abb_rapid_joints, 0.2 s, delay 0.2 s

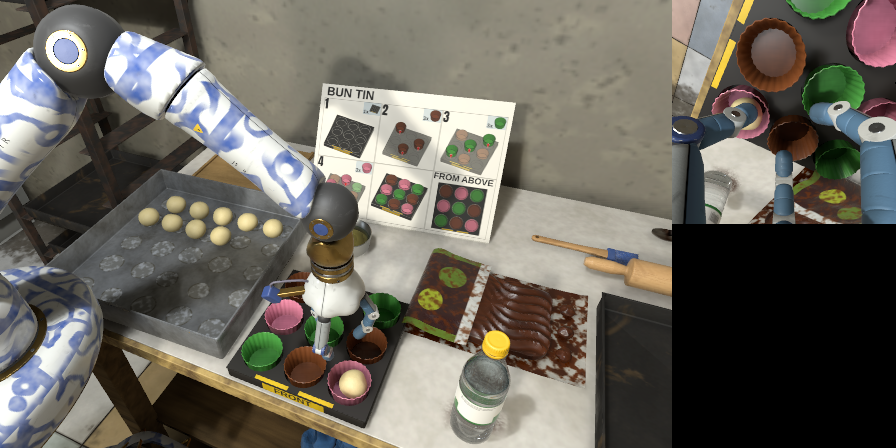R joints 36 46 -32 93 30 49 -85, 329 -432 89, 0 -1 -100, 100 8 0, 53, tips 0 -35 146, 30 17 147, -30 17 146. Torso joints 556. Base. Camera -77 -647 706, 68 35 -64, 44 -90 -3
MoveAbsJ [36.1,46.2,-31.6,93.1,30.1,48.8,-84.5], vmax, fine, tool0;
g_MoveTo 53.3;
Set_thumb [0.0,-35.0,146.4];
Set_index [29.9,17.3,146.7];
Set_middle [-29.8,17.2,146.4];
Set_torso [556.0];
Set_base [0.0,0.0,0.0];

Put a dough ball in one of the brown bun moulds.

MoveAbsJ [24.5,43.7,-31.1,97.7,29.3,46.5,-73.8], vmax, fine, tool0;
Set_thumb [0.0,-34.4,146.4];
Set_index [30.2,17.3,146.6];
Set_middle [-30.0,17.3,146.3];
Set_base [-0.1,0.1,0.0];
